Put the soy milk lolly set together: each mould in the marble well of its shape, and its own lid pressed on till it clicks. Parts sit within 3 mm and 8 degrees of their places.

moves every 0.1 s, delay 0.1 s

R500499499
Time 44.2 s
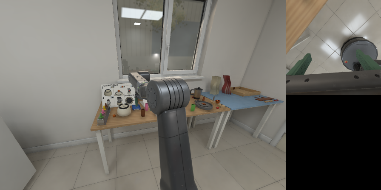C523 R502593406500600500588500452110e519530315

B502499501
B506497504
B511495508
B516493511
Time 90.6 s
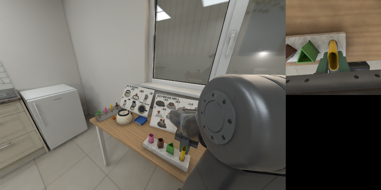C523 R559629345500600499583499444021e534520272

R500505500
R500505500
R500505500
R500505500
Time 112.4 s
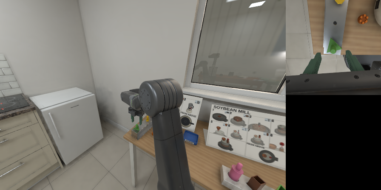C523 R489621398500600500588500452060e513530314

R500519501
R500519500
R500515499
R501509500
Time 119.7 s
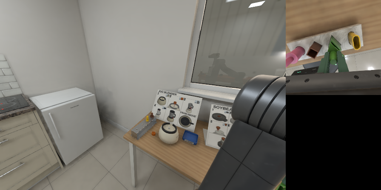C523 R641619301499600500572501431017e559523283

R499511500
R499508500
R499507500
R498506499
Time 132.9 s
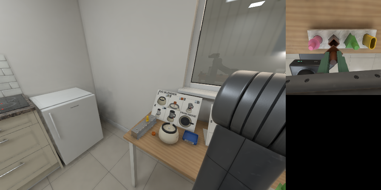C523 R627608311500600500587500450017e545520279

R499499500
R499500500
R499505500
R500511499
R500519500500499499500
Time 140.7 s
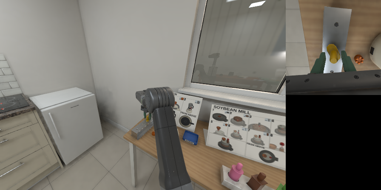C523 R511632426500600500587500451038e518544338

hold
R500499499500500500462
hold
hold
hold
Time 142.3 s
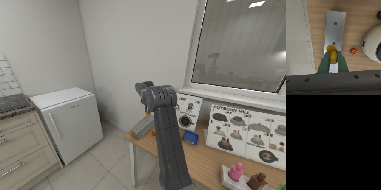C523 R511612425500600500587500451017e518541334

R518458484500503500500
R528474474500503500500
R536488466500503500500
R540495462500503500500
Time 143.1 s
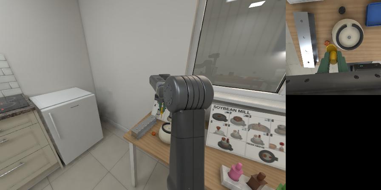C523 R539597400500600500582500443017e530527311

R539499463500503500500
R538498462500503499500
R538498462500504499500
R539499462499504500500
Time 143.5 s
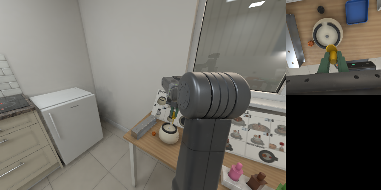C523 R556597384500600500579500439017e535522297

R540501462499503500500
R540501463500503499500
R540499463500504499500
R541498463499504500500
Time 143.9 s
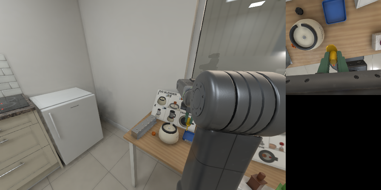C523 R573597368500600500576501435017e537520285

R540498463499503500500
R539499464500503499500
R539499464500504499500
R540500463499504499500
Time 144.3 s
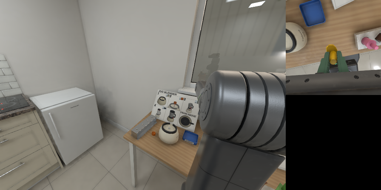C523 R591597351499600501572501431017e537520279

R541501463499503499500
R540500463499503500500
R539499463499503500500
R539498463499503499500
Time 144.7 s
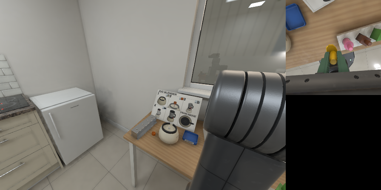C523 R609597335499600500569501427017e538520277

R540498463500504499500
R540499463500504499500
R540500462499503499500
R541500462499503499500
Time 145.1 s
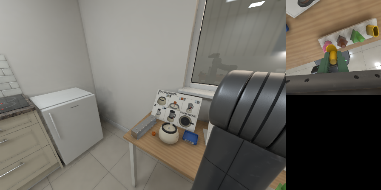C523 R626596318499600500565501424017e543520279

R541500462499504500500
R541499462499504500500
R540500464500503499500
R536506469500502499500
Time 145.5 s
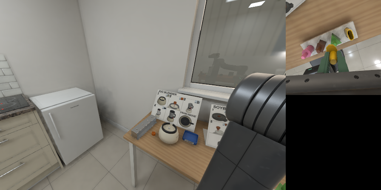C523 R644596301499600500560501420017e554522281

R530513475499502499500
R520519484
R510521492
R503516497500500500500
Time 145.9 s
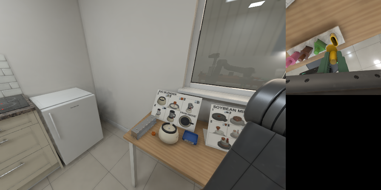C523 R655603291500600500558500419017e564525282

R500510500
R499504500
hold
hold
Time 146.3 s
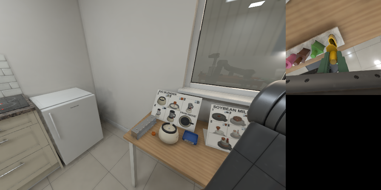C523 R656607291499600500558500419017e567525282

hold
hold
hold
R498500502
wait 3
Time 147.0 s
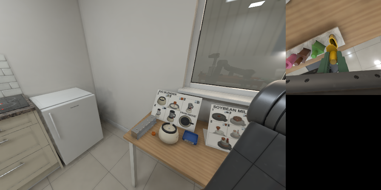C523 R655607291499600500558500419017e567525282

R499504500
R499510500
R499518500500499499500
R499523500
R499524500500499500500
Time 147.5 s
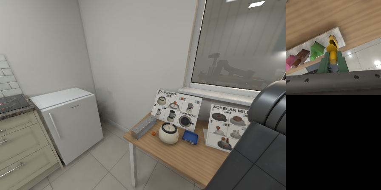C523 R655612291500600500559500419017e568526282

R499522500
R499517500
R499511500
R499508500
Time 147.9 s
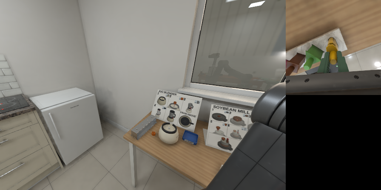C523 R655622291500600500560500420017e571527283

R499507500
R499506500
R499505500
hold
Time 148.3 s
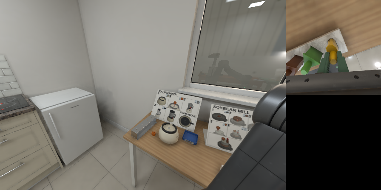C523 R656625291500600500560500420017e572527284

hold
R499501500500500500514
R498498500500500500519
hold
R499498500
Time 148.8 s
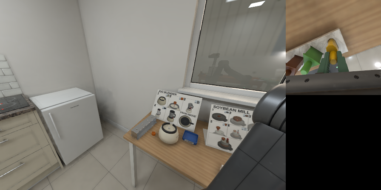C523 R655625291500600500560500420017e572527284

hold
hold
hold
R499495500
R499488500
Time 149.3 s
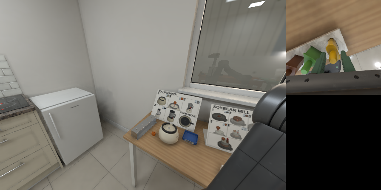C523 R655625291500600500560500420036e572527284

R499476500
R499467500500500500540
R495463499500500500540
R490464499500500500540
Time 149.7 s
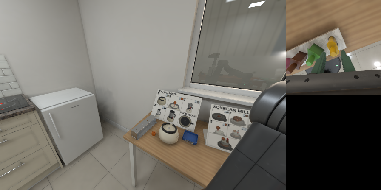C523 R655615291500600500560500420036e568526283

R484473498500500500540
R481484497500500500538
R484491497
R490495499
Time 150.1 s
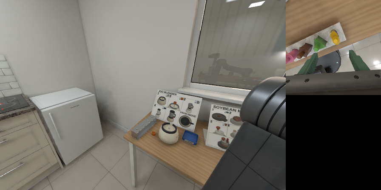C523 R649604290500600500560500420076e560523280

R495498500
hold
hold
hold
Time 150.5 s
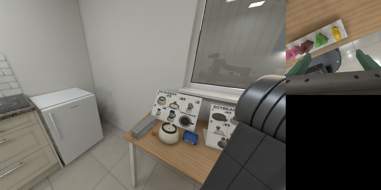C523 R647602290500600500560500420110e557522280

hold
hold
hold
hold
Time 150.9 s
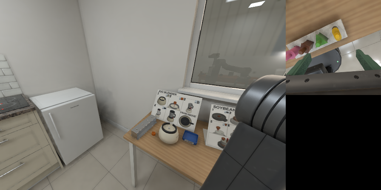C523 R647602290500600500560500420110e557522280

hold
hold
hold
hold
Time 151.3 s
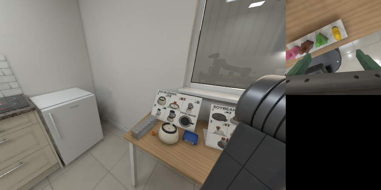C523 R647602290500600500560500420110e557522280

done
